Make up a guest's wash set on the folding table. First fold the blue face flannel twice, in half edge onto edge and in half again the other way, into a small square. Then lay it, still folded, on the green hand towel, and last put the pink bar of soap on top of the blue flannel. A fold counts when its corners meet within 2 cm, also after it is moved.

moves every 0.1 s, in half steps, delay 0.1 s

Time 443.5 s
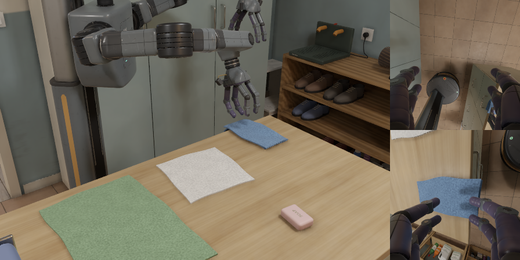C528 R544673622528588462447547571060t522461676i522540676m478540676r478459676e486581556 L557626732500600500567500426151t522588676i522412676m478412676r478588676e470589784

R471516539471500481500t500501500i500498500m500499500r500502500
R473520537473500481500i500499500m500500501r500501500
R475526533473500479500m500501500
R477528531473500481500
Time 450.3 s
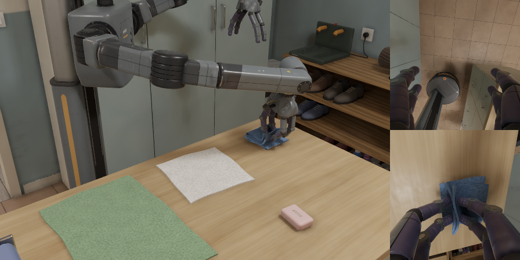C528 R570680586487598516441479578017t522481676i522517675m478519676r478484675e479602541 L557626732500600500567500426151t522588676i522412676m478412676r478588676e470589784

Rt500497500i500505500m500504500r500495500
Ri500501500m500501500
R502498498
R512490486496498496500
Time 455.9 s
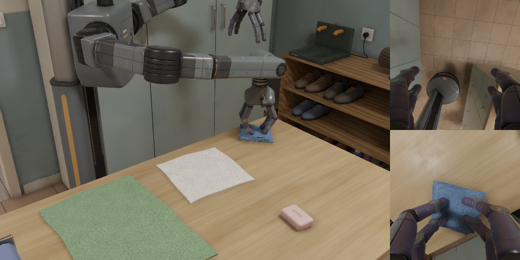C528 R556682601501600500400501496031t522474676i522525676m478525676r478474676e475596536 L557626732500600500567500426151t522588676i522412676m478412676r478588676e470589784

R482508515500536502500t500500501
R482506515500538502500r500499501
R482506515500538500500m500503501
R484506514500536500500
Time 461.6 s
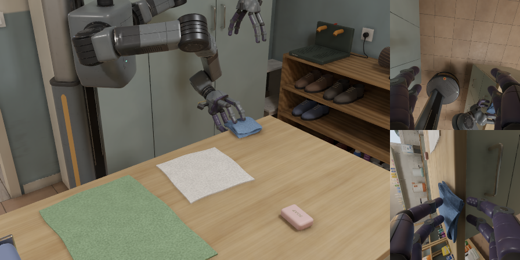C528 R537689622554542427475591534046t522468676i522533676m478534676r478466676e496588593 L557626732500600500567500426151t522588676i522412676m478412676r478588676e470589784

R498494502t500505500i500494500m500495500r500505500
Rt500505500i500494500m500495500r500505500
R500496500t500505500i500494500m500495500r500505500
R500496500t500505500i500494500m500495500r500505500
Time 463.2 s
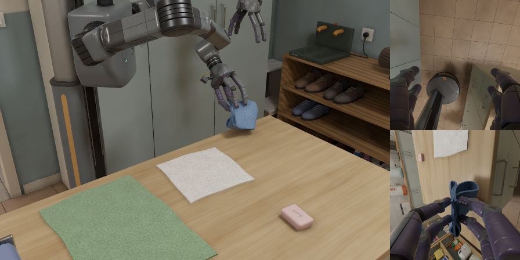C528 R538659609544568442459573555013t522484677i522516677m478516678r478485677e481566557 L557626732500600500567500426151t522588676i522412676m478412676r478588676e470589784

R502488492502502502500t500509497i500488496m500488495r500511496
Rt500514494i500480491m500479490r500518491
Rt500518492i500474488m500473487r500524488
Ri500475488
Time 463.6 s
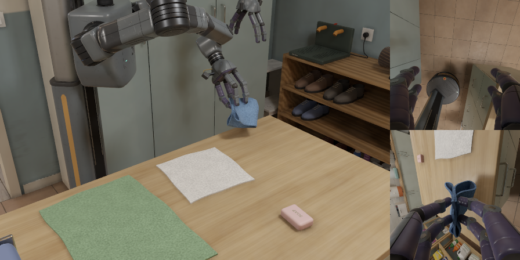C528 R539658609543570442459572556009t522487676i522515677m478514677r478488676e480565556 L557626732500600500567500426151t522588676i522412676m478412676r478588676e470589784

Rm500475488
hold
hold
R500500500
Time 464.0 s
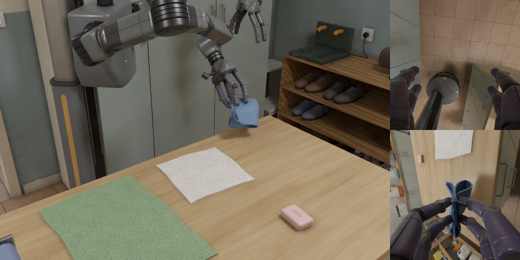C528 R538658608543569442459572556008t522487676i522514677m478514677r478488676e480565556 L557626732500600500567500426151t522588676i522412676m478412676r478588676e470589784

hold
hold
hold
hold
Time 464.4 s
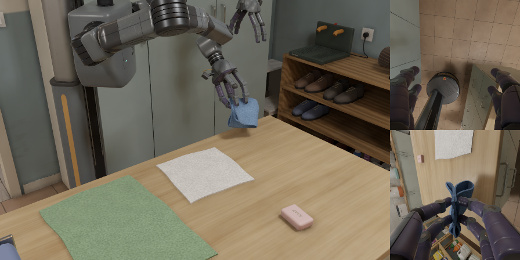C528 R538658608543569442459572556008t522487676i522514677m478514677r478488676e480565556 L557626732500600500567500426151t522588676i522412676m478412676r478588676e470589784

hold
hold
hold
R489500472500498500500
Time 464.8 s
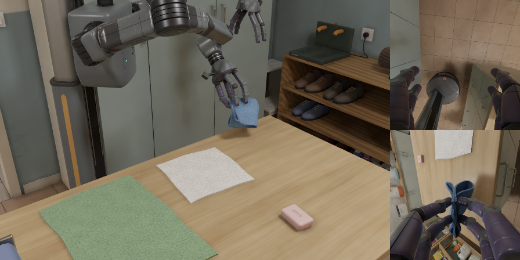C528 R538658608543569442459572556008t522487676i522514677m478514677r478488676e480565556 L557626732500600500567500426151t522588676i522412676m478412676r478588676e470589784

R478498443
R468498419500498502500
R463498405500496502500e432492416
R463498397500496500500e417494410
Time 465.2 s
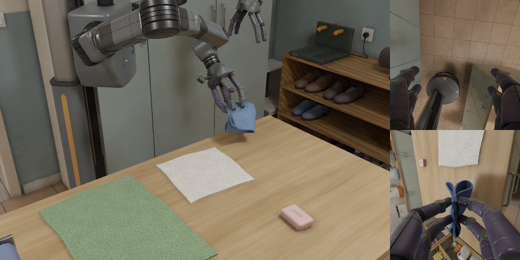C528 R533658595544570443457572555008t522487676i522514677m478514677r478488676e473565546 L557626732500600500567500426151t522588676i522412676m478412676r478588676e470589784

R461496399500498500500e409504411
R461496401500498502500e401514413
R461498401500496502500e392526417
R465498407e392536427
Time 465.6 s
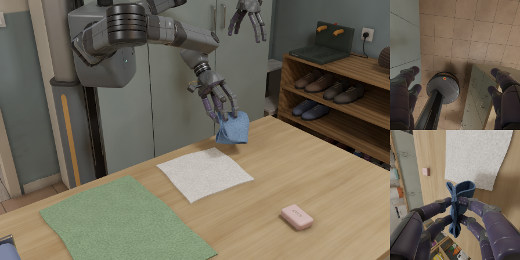C528 R524657570546570445455571554008t522487676i522514677m478514677r478488676e446567521 L557626732500600500567500426151t522588676i522412676m478412676r478588676e470589784

R468498415500498500500e392546439
R472498427e399554449
R476498441498500500500
R478498447498500500500
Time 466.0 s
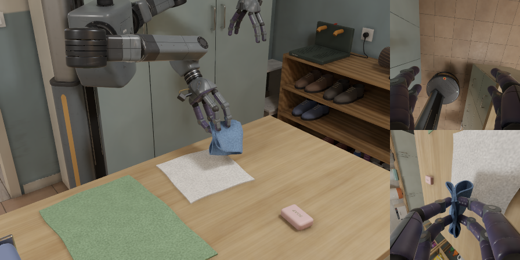C528 R517657553547570447454571554008t522487676i522514677m478514677r478488676e423580509 L557626732500600500567500426151t522588676i522412676m478412676r478588676e470589784

R481498449498498502500e415572476
R483500450
R483500456500498500500
R483500456e422606504
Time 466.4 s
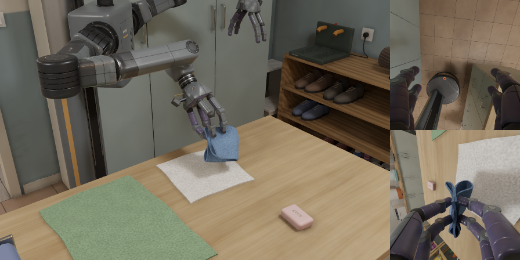C528 R513657543547571448453570553008t522487676i522514677m478514677r478488676e404601506 L557626732500600500567500426151t522588676i522412676m478412676r478588676e470589784

R483498456e430586512
R483498452498500500500e434566518
R478498439498498500500e417560526
R470500421498496500500e399548537
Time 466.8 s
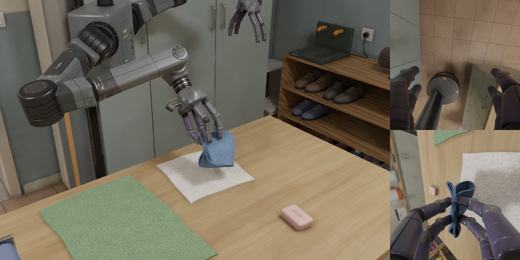C528 R509657532548571448452570552008t522487676i522514677m478514677r478488676e387618510 L557626732500600500567500426151t522588676i522412676m478412676r478588676e470589784

R463498407e395534543
R461496401500498500500
R463496399500496500500
R465498401e427530550
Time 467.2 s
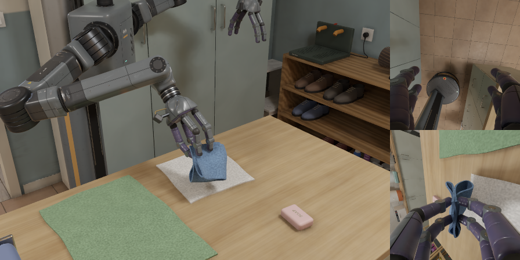C528 R501656510549571449451570551008t522487676i522514677m478514677r478488676e366625521 L557626732500600500567500426151t522588676i522412676m478412676r478588676e470589784

R463498401498496500500e443528548
R461498399e453520541
R461498399500496500500e463514535
R463498401500496500500e471510527
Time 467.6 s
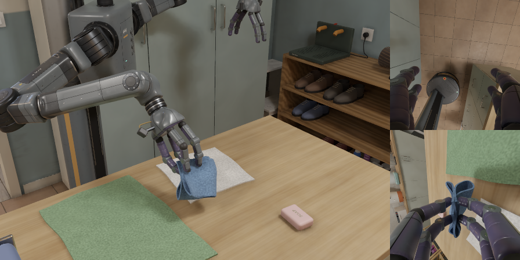C528 R492656488550571451449570550008t522487676i522514677m478514677r478488676e355630530 L557626732500600500567500426151t522588676i522412676m478412676r478588676e470589784

R463498401500496500500e483506519
R463498399498496500500e486506514
R461498399e490504510
R461500401500496500500e496502504
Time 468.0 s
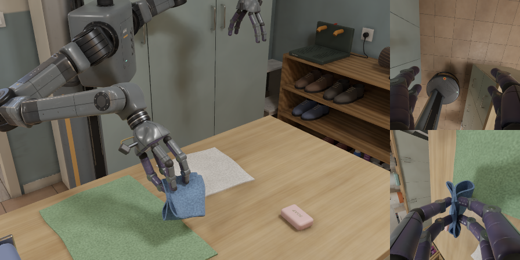C528 R485655468551571452448570548008t523487676i522514677m478514677r478488676e353631533 L557626732500600500567500426151t522588676i522412676m478412676r478588676e470589784

R461500401e500502500
R459502401498496498500e502502498
R449514411498496500500e498506504
R438526426498496500500e492512514
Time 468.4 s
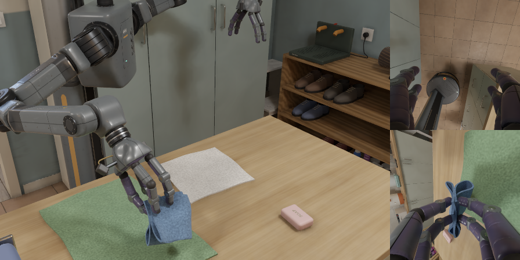C528 R474657445553571454446570547008t523487676i522514677m478514677r478488676e353631533 L557626732500600500567500426151t522588676i522412676m478412676r478588676e470589784

R435544466e475518535
R436564516e449500551
R439572544e433466554
R443570548e435442548
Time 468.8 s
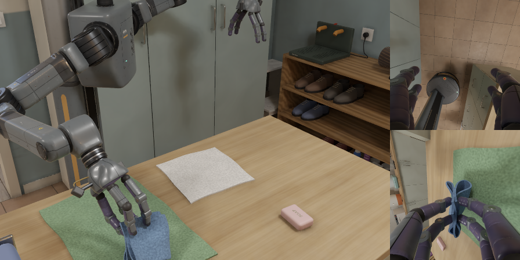C528 R460670444554571454446571546008t523487676i522514677m478514677r478488676e343630543 L557626732500600500567500426151t522588676i522412676m478412676r478588676e470589784

R455560539e453440533
R467548529e469448521
R480530517e484470510
hold
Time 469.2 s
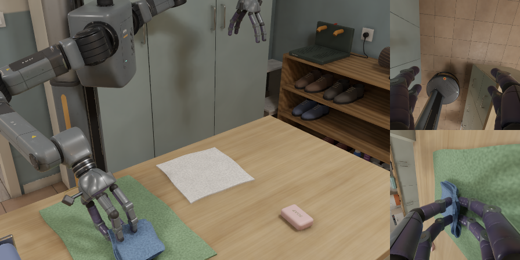C528 R452680451554570454446571546008t523487676i522515677m478514677r478488676e336621548 L557626732500600500567500426151t522588676i522412676m478412676r478588676e470589784

hold
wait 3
Rt500513494i500478490m500478489r500519491
Rt500502498i500491495m500491495r500506496
Rt499489500i500507498m500508498r500490499
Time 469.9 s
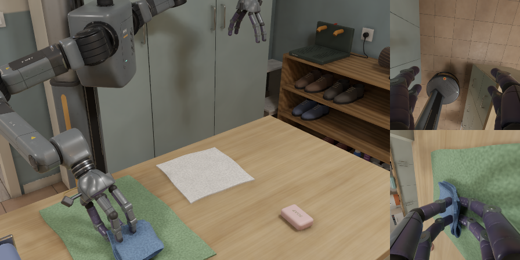C528 R452680451554570454446571546009t523487675i522515677m478515677r478487675e335620549 L557626732500600500567500426151t522588676i522412676m478412676r478588676e470589784

Rt499484501i500514499m500515499r500483501
Rt500484500i500515499m500515499r500482501
Rt500491500
Rt500498500i500504500m500503500r500496500
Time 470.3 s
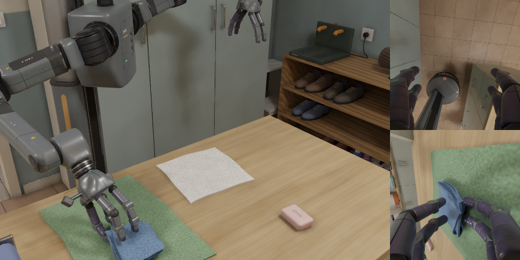C528 R452680451554571454446571546041t522469676i522530675m478530676r478470676e335619548 L557626732500600500567500426151t522588676i522412676m478412676r478588676e470589784

Ri500500501r500501500
R494500504e494484502
R480496515502500500500t500501500e484444504
R473490521e480408505
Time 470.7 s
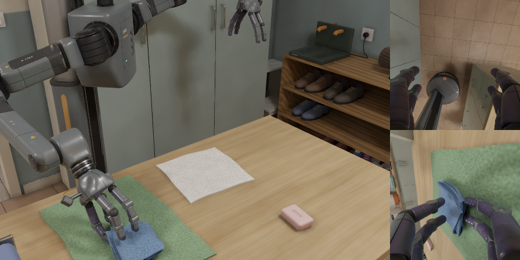C528 R451680452554571454446571546040t522470676i522529676m478529676r478470676e335618548 L557626732500600500567500426151t522588676i522412676m478412676r478588676e470589784

R475478521502500502500e488406502
R482468517504500504500e496410500 Le500498500
R484464512504500506500e504402498
R490456508506500508500e512410496
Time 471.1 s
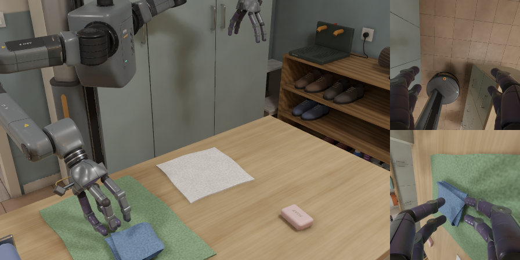C528 R446675456552573456445568548040t522470676i522530676m478530676r478471676e332598549 L557626732500600500567500426151t522588676i522412676m478412676r478588676e470589784

R500436500508500510500e514436494
R506430498510498512500t500491500i500508500m500508500r500491500
R508438496508498510500t500483500i500517500m500517500r500483500
R506460496506500506500t500480500i500521500m500520500r500479500
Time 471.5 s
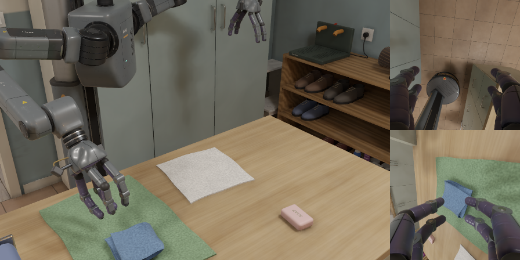C528 R446660457546580461439560552056t522462676i522537676m478537676r478463676e336581547 L557626732500600500567500426151t522588676i522412676m478412676r478588676e470589784

R502482496
hold
Rm500503500
hold
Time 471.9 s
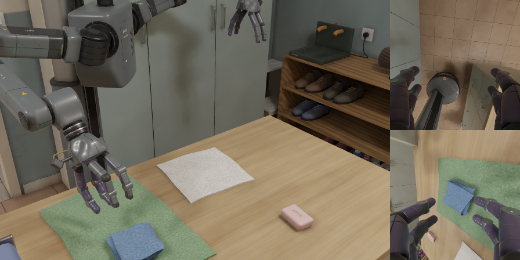C528 R446658456545581462438559553083t522449676i522551676m478551676r478449676e336580546 L557626732500600500567500426151t522588676i522412676m478412676r478588676e470589784

R500502500498496504500t500503500i500496499m500496500r500504500
R500504500498488508500t500506499i500491499m500491499r500509499
R502506500500480514500t500502500i500498500m500497500r500503500
R502506498501474518500t500498500i500502500m500503500r500498500
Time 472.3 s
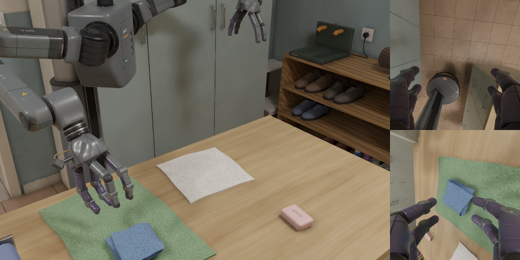C528 R446659456543583465431555547074t522453675i522546676m478545675r478454675e338581545 L557626732500600500567500426151t522588676i522412676m478412676r478588676e470589784

R502508498501472518500
R502510500501470518500
R504510500501470518500e519508473
R504510498501470518500e519510473
